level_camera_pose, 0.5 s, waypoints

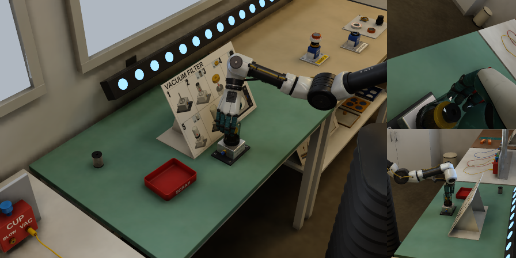R 139 1043 1329, 0 100 1, -27 1 -96, 51, tips 15 15 124, 21 81 126, 4 80 125, -12 75 122, -28 77 110. Base. Camera 1161, 0 62 78, 100 0 0
R535761582500600501473501404051t500500500i500500500m500500500r500500500l500500500 B500500500

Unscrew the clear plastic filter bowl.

R534761582500600500487500401057t500495500i500505500m500504500r500505500l500505500
